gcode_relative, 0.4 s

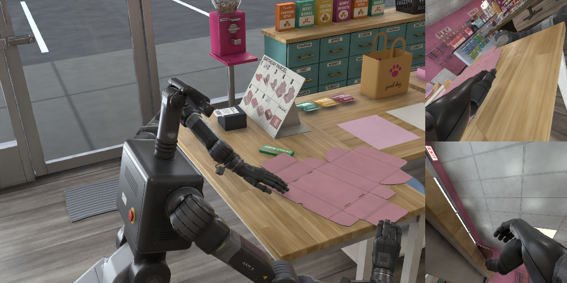R 693 -281 766, 71 70 -2, 1 2 100, 52, tips 15 14 124, 21 80 125, 4 80 125, -12 81 122, -28 82 109. L 448 87 761, 16 -13 -98, -75 63 -21, 29, tips 56 -104 74, 27 -143 96, 4 -153 102, -17 -145 97, -40 -123 85. Base. Camera -249 -1216 1738, 33 83 -45, 92 -40 -5

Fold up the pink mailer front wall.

T1 G91 G1 X22.0 Y24.3 Z-3.4 A0.0 B0.0 C0.0 S51.8
T2 G91 G1 X0.0 Y0.3 Z-0.1 A0.0 B0.0 C0.0 S29.8
